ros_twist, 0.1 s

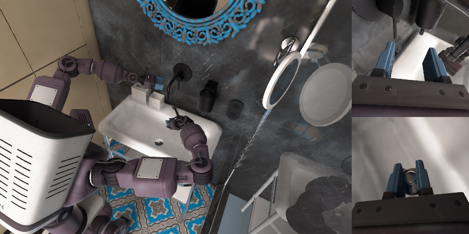R 732 -263 924, 29 73 -62, 93 -36 1, 21. L 823 -149 1122, 43 -88 -20, -90 -44 0, 50. Camera -47 -605 1866, 64 25 -72, 43 -90 7

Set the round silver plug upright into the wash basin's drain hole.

right_twist: {linear: {x: -0.053, y: 0.046, z: -0.100}, angular: {x: 0.19, y: 0.00, z: 0.62}}
right_gripper: {position: 0.000}
left_twist: {linear: {x: 0.000, y: 0.000, z: 0.000}, angular: {x: 0.00, y: 0.00, z: 0.00}}
left_gripper: {position: 0.050}
